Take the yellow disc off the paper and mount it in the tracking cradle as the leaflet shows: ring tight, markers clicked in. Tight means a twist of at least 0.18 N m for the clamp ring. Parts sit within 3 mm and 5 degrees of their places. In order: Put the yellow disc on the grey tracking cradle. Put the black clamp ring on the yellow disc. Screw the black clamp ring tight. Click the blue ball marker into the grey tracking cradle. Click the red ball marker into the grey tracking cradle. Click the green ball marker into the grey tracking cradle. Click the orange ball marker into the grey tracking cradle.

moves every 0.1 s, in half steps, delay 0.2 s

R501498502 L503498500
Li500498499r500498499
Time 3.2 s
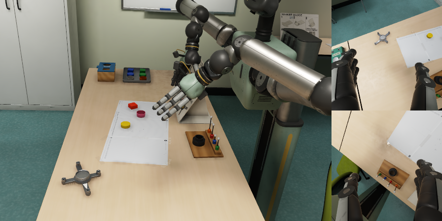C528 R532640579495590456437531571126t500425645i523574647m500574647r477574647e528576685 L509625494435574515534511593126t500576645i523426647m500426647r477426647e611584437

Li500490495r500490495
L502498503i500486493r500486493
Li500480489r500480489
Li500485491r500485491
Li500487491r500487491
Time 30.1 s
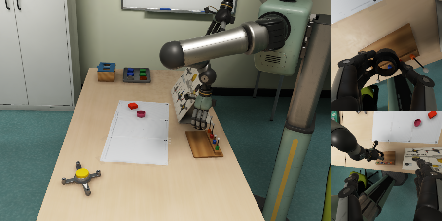C528 R562602624474590465481531593126t500425645i523574647m500574647r477574647e612538717 L550687576500600500542500591054t500535645i523468647m500463647r477472646e512588521

hold
hold
B501503495
B502513482
B505526464
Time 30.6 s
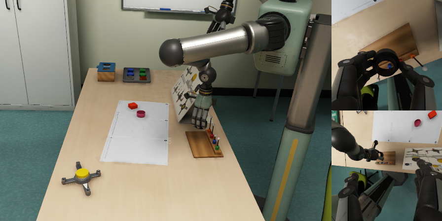C528 R562602624473590465481531593126t500425645i523574647m500574647r477574647e612538717 L550687576500600500542500591054t500535645i523468647m500463647r477472646e511588521

L498500494500500500500 B507537449
B509542441
L496500495 B509543440
B508537448
B506528460
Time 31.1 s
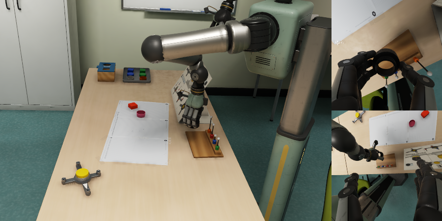C528 R559602622468590470496531595126t500425645i523574647m500574647r477574647e622537707 L539687576500600500556500583054t500535645i523468647m500463647r477472646e495588527

B503514478
hold
hold
hold
hold
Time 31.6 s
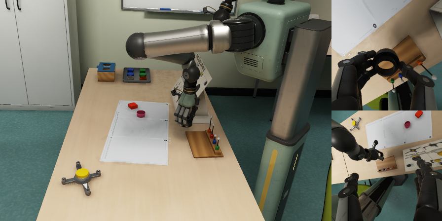C528 R558602622465590473506531595126t500425645i523574647m500574647r477574647e630538698 L533687579500600500564500577054t500535645i523468647m500463647r477472646e482588536

hold
hold
hold
hold
hold
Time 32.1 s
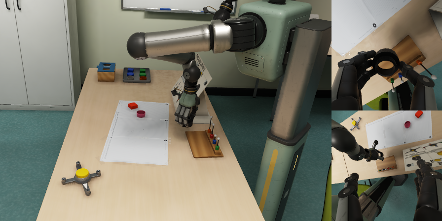C528 R557602621466590473506531595126t500425645i523574647m500574647r477574647e630538698 L533687578500600500564500577054t500535645i523468647m500463647r477472646e482588535

R502504499 L502504499
R502518499e498520501 L502518499e500518500
R500534497e498536501 L502534499e500534500
R502546499e498548501 L502546499e502546499
R502546499e498546501 L500546500e500544497
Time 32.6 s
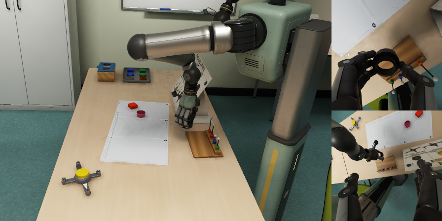C528 R558605621465590473506531595126t500425645i523574647m500574647r477574647e630539698 L533690578500600500564500577054t500535645i523468647m500463647r477472646e482590535

R502542499e498542501 L502540499e499540498
R503536498e500540500 L502536499e500538500
R503526498e503536498 L503526498e498532501
hold
hold
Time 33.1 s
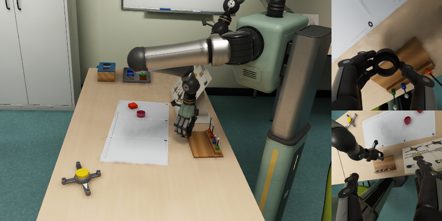C528 R558617621466590473506531595126t500425645i523574647m500574647r477574647e629551699 L533702578500600500564500577054t500535645i523468647m500463647r477472646e482601535

L500498500
hold
hold
L491498491500482500500
L477498482500460500500
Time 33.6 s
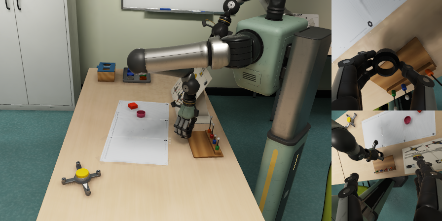C528 R558618621465590473506531595126t500425645i523574647m500574647r477574647e630553698 L533702578500600500564500577054t500535645i523468647m500463647r477472646e482603535

L466496473500438500500
L459496468500420500500
L450496462500412500500
L445496458500414500500
L440494454499412498500e511476416
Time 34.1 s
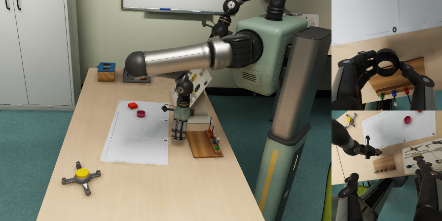C528 R558618621465590473506531595126t500425645i523574647m500574647r477574647e630553698 L525701572500600500517500598054t500535645i523468647m500463647r477472646e481602524

L440494454499412498500
L438494456498414501500
L438494456498412501500
L438494456500410500500
L439494453500412500500
